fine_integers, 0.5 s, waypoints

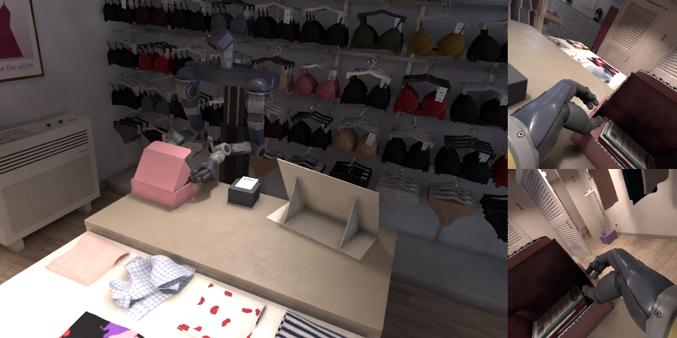R 508 -121 96, 75 52 -41, 60 -80 7, 22, tips 17 27 124, 25 66 126, 6 63 125, -10 42 58, -22 41 53. L 509 113 97, 76 -51 -41, -58 -81 -7, 22, tips 18 -27 125, 24 -64 126, 7 -64 126, -10 -41 58, -22 -41 52. Base. Camera 1718 935 820, -83 -36 -41, -43 90 7
50786,-12139,9609,-22788,-8128,-15095,2192,1697,2745,12441,2497,6554,12628,574,6320,12523,-979,4195,5831,-2198,4137,5289,50934,11290,9750,22885,-7895,15219,2188,1779,-2709,12451,2422,-6405,12574,745,-6388,12566,-1016,-4131,5796,-2212,-4102,5228,0,0,0

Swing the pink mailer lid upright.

50819,-12133,9709,-22774,-8141,-15105,2067,1555,2869,12440,2334,6573,12589,600,6444,12533,-979,3923,6432,-2172,4022,5799,50882,11340,9768,22883,-7907,15212,2070,1579,-2909,12451,2322,-6426,12489,677,-6529,12499,-1016,-4031,6496,-2161,-3998,5813,11,-6,-3
